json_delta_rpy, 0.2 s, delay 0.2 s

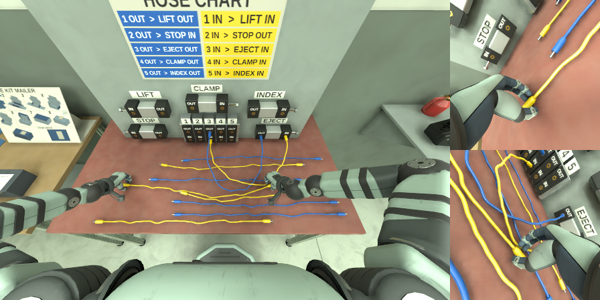R 435 -209 836, 4 -7 -100, 94 35 2, 20, tips 13 22 104, 19 54 104, 6 55 104, -9 34 55. L 436 462 833, 5 8 -100, -100 6 -4, 22, tips 12 -21 105, 20 -56 105, 5 -56 105, -8 -34 56. Base. Head 0 54. Camera 126 1 1546, 58 0 -81, 0 -100 0

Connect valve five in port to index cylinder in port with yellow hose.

{"right": {"position": {"x": 0.3, "y": 0.0, "z": -0.2}, "grip": 0.27, "index": {"index_x": 0.5, "index_y": 1.5, "index_z": 0.5}}, "left": {"position": {"x": 0.3, "y": 0.0, "z": -0.2}, "grip": 0.26}}
